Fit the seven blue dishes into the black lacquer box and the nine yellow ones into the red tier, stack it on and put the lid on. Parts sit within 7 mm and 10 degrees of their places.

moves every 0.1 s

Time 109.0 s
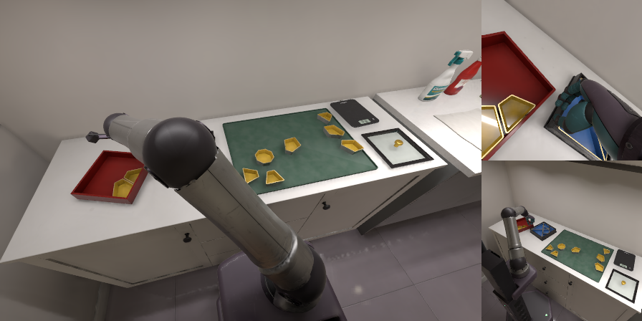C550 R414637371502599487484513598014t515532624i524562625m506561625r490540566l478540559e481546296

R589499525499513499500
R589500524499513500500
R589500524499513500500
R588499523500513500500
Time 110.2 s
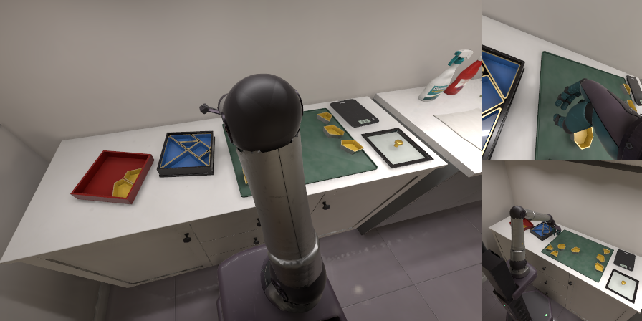C550 R496637395496599485527516595014t515532624i524562625m506561625r490540566l479539559e507535302

R588502524499513500500
R589501524500513500500
R588501524500513500500
R586500524500513500500
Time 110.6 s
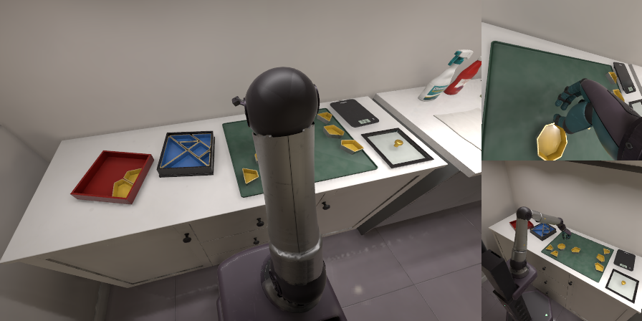C550 R524638403493599485540517590014t515532624i524562625m506561625r490540566l479539559e514537309

R587501523500513500500
R588502523500513500500
R589501522500513500500
R588499521500513500500
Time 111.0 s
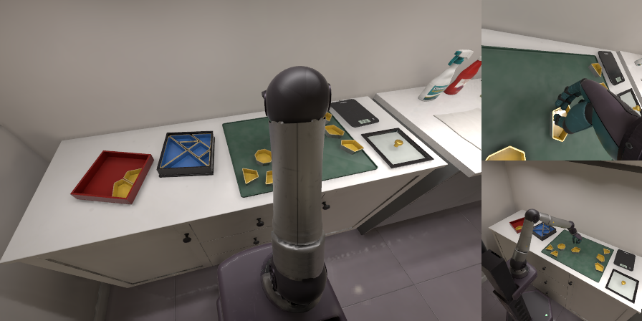C550 R551639411491598485552517584014t515532624i524562625m506561625r490540566l479539559e523541319

R586499523500513500500
R585500525500513500500
R586501526500513500500
R587502525500513500500
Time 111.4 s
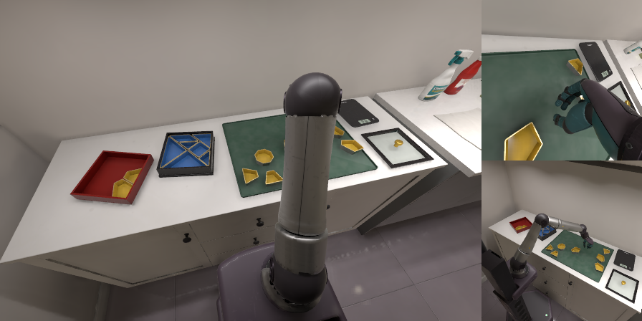C550 R578639420489598486564518575014t515532624i524562625m506561625r490540566l479539559e534549330

R588504523500513500500
R586506521500513500500
R578508518500512500500
R568508516500511500500
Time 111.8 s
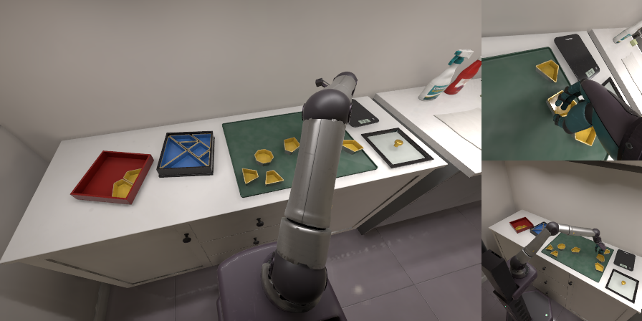C550 R605640427486598487573519565014t515532624i524562625m506561625r490540566l479539559e548564340

R553506513501508500500
R539504511501506500500
R523502507
hold
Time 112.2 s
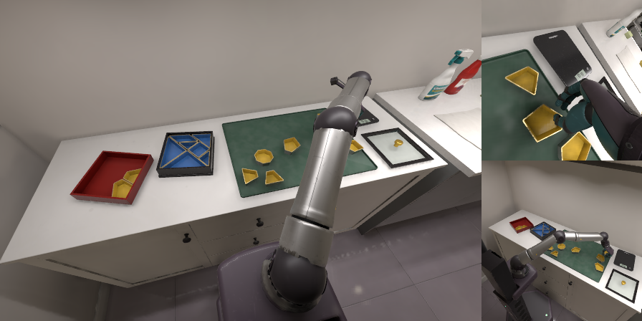C550 R619643432485598488578519559014t515532624i524562625m506561625r490540566l479539559e559577344

hold
hold
hold
hold
R498506498
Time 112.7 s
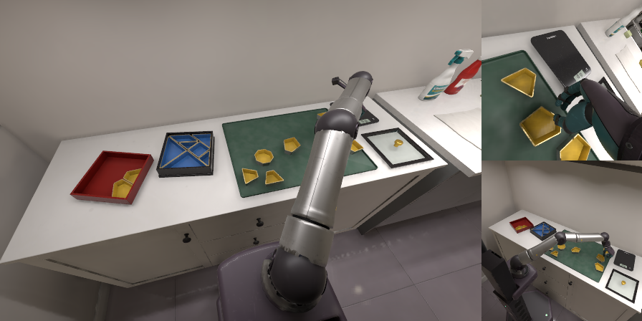C550 R620643432485598489579519559014t515532624i524562625m506561625r490540566l479539559e560579345

R497514497500501500500
R496520496
R497521496
R498520497
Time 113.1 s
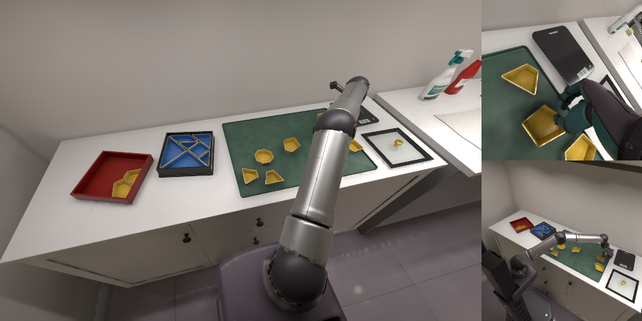C550 R619648432485598489579519558014t515532624i524562625m506561625r490540566l479539559e559579345

R498517497
R498512498
hold
hold
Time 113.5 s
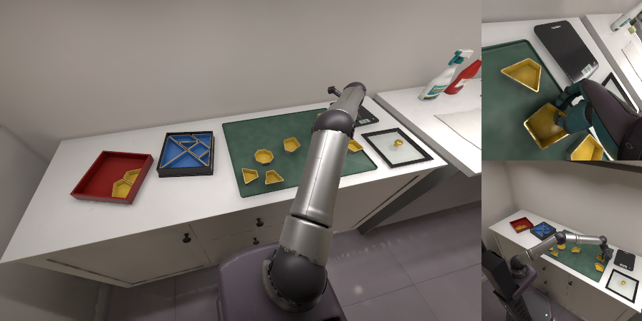C550 R619653431485598489579519558014t515532624i524562625m506561625r490540566l479539559e559579346

hold
hold
Rt500503500i500496500m500496500
hold
Ri500496500m500496500
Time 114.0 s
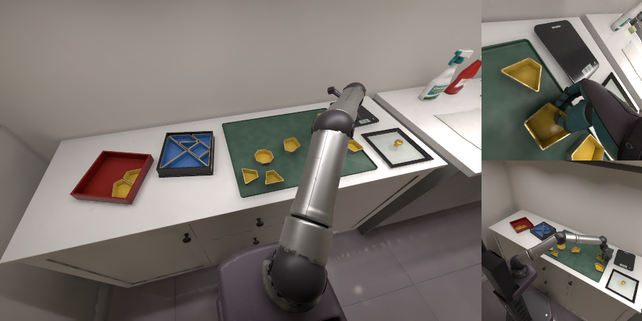C550 R619653431485598489579519558010t515534624i524559625m507558625r490540566l479539559e559580346

Rt500503500i500495500m500495500
R500499499
Rt500503501i500495500m500495500
Rt500503501i500495500m500496500
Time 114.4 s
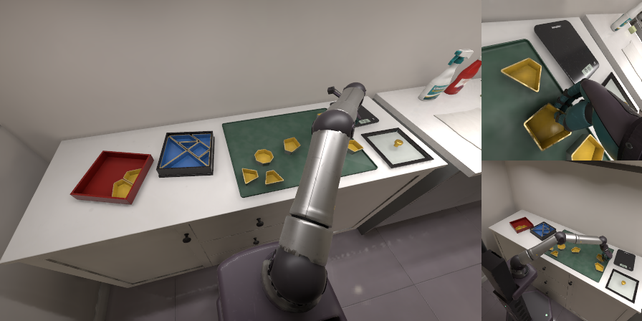C550 R619653431485598489579519558002t515537624i524554625m507554625r490540566l479539559e559580346

Rt500504500
Rt500505498i499498499m499498499
Rt501513494i498495497m499494496r500501498l500500498
Rt502521491i497491495m499491494r500500497
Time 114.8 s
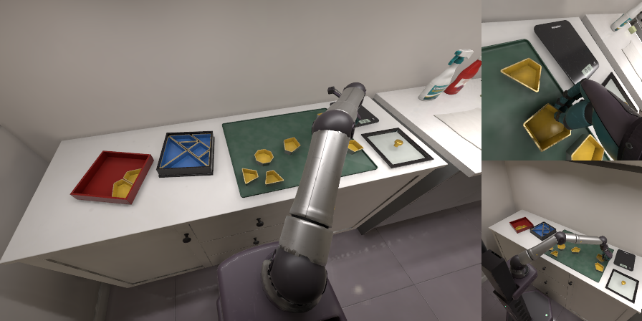C550 R619653431485598489579519558000t515538624i524552625m506552625r490540566l479540559e559580346

Rt503522491i497490496m499490495l500500497
R499496499i498490496r500500497
R500486499r500500497l501501498
R498473499m500490495r500500497l501501498
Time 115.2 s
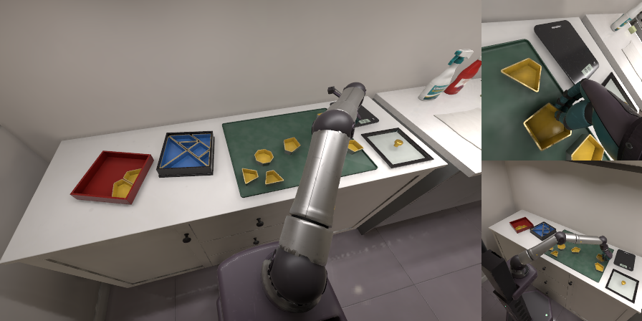C550 R619652431485598489579519558000t515539624i524552625m505552625r490540562l479540556e559579346

R491458498500497500500r500500497l500501498
R479449494500494500500
R457455486500490500500r500501497l500500498
R437468478500488500500
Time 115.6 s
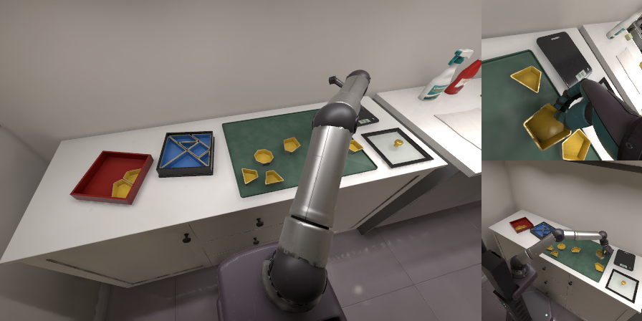C550 R614639430486598488576519562000t515539624i524552625m507552625r491540559l479541553e555570342

R422482473500486500500l500501498
R415491472500485500500r499501498
R413497472500485500500
R411501473500485501500
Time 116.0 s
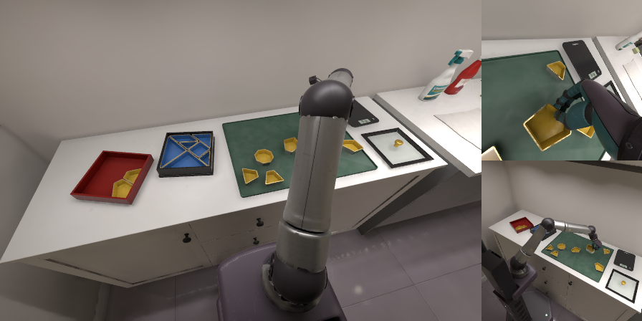C550 R589635422488598487565518573000t515539624i524552625m507552625r490542556l478542552e540552332

R413502473499485501500r500502499l500500499
R416502473499486501500
R417502473499486500500
R416502473500485500500
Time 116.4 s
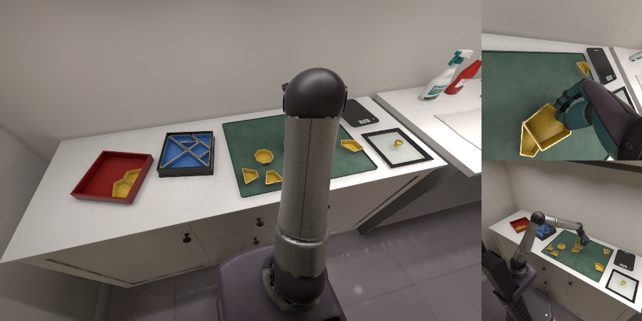C550 R562636414490598484553519583000t515539624i524552625m507552625r490543555l478542551e529542321

R414501473500485500500
R413499472500485501500
R413499471500485501500
R413499470500485501500
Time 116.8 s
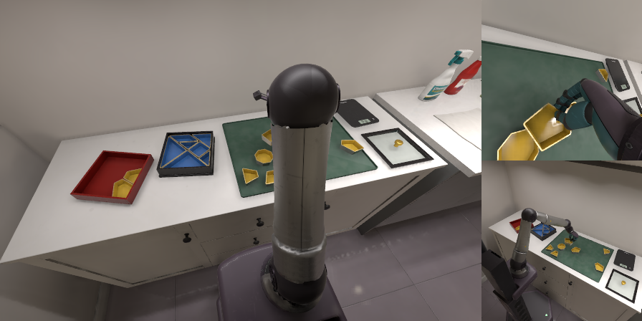C550 R535636405493598483539518590000t515539624i524552625m507552625r490543555l478542551e521536311

R412499471500486500500
R412499472499486500500
R413501473499486500500
R415502474499485500500
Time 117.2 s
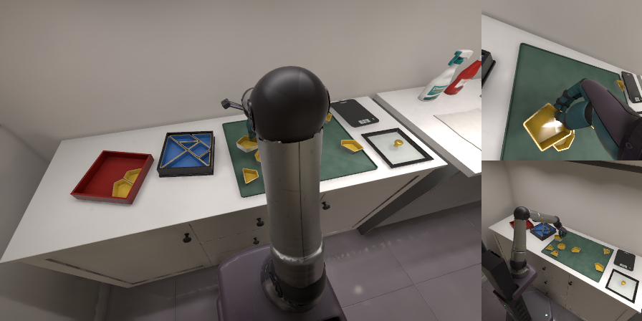C550 R507636396496598482524518595000t515539624i524552625m507552625r490543555l478542551e514534303

R416503473500485500500
R415503472500485501500
R414501472500485501500
R413498474500485501500
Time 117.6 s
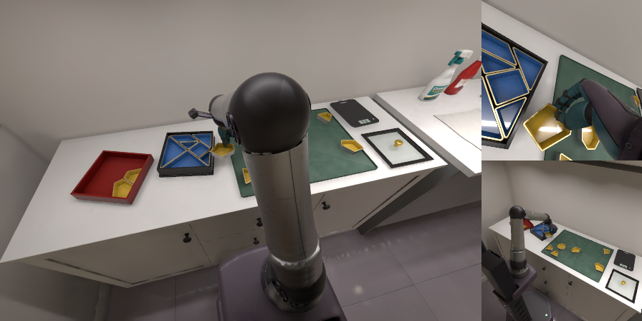C550 R480637388499598482508518598000t515539624i524552625m507552625r490543555l478542551e508534299

R413497475500485501500
R414498474500485501500
R415500473500486500500
R414499472500486500500
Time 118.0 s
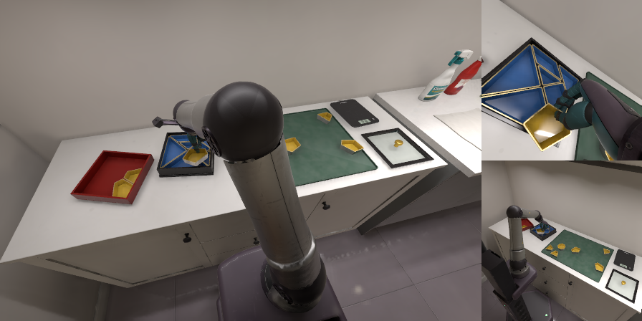C550 R453637380501598482492518598000t515539624i524552625m507552625r490543555l478542551e500536298

R415499472500486500500
R418499473500486501500
R428499477500488501500
R442499483500490501500
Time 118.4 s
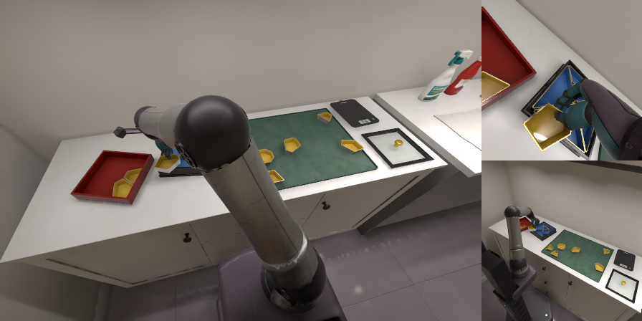C550 R427637372504598482478519596000t515539624i524552625m507552625r490543555l478542551e490541299

R462498489
R480498494
hold
R499499499
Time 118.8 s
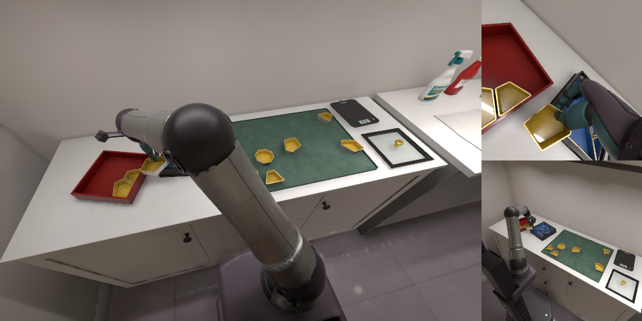C550 R417637369505598482472518594000t515539624i524552625m507552625r490543555l478542551e486544299

hold
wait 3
R503499499
hold
R503498500
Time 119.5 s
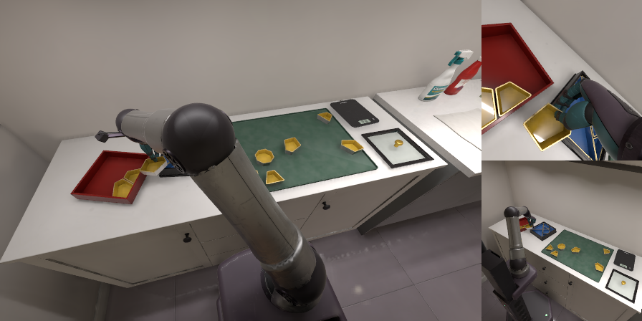C550 R417637369505598482472518594000t515539624i524552625m507552625r490543555l478542551e486544299

hold
hold
R501499499
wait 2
B500504500
